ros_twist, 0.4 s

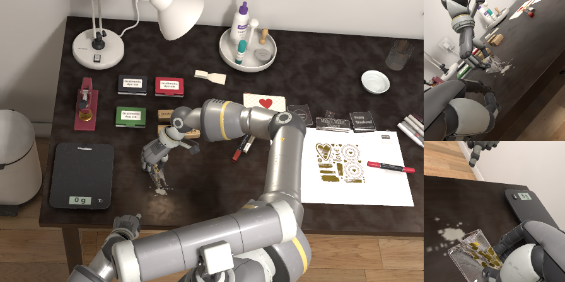R 616 -294 785, -3 -7 -100, 26 96 -8, 1, tips 13 35 102, 17 48 104, 4 48 105, -11 46 103, -23 47 92. L 507 -96 796, 10 -15 -98, -56 81 -18, 0, tips 27 -66 79, 24 -92 102, 4 -34 54, -8 -32 50, -18 -32 46. Camera -20 426 2360, 31 -48 -82, -72 -68 12

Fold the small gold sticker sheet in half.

right_twist: {linear: {x: -0.020, y: 0.002, z: 0.047}, angular: {x: -0.28, y: 0.10, z: -0.59}}
right_gripper: {position: 0.000}
right_thumb: {thumb_x: 0.000, thumb_y: 0.004, thumb_z: -0.002}
right_index: {index_x: 0.000, index_y: -0.002, index_z: 0.000}
right_middle: {middle_x: 0.000, middle_y: -0.003, middle_z: -0.001}
right_ring: {ring_x: 0.000, ring_y: 0.000, ring_z: 0.000}
right_little: {little_x: 0.000, little_y: 0.000, little_z: 0.000}
left_twist: {linear: {x: 0.000, y: 0.000, z: 0.000}, angular: {x: 0.00, y: 0.00, z: 0.00}}
left_gripper: {position: 0.000}
left_thumb: {thumb_x: 0.000, thumb_y: 0.000, thumb_z: 0.000}
left_index: {index_x: 0.000, index_y: 0.000, index_z: 0.000}
left_middle: {middle_x: 0.000, middle_y: 0.000, middle_z: 0.000}
left_ring: {ring_x: 0.000, ring_y: 0.000, ring_z: 0.000}
left_little: {little_x: 0.000, little_y: 0.000, little_z: 0.000}
